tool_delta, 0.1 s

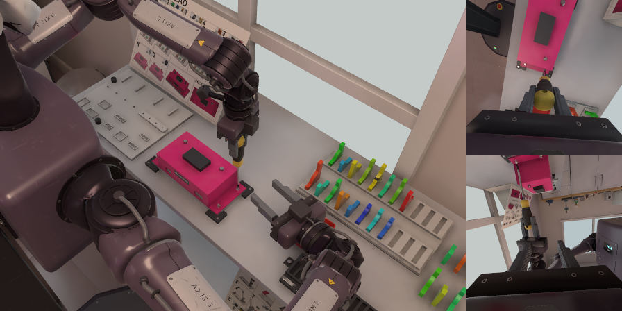R 69 801 553, -62 6 78, -78 -4 -62, 50. L 10 841 714, 0 100 0, 52 0 86, 31. Base. Camera 1038, 0 77 63, 100 0 0

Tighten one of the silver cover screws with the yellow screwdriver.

R500500500 L499500501500500448469 B500500500
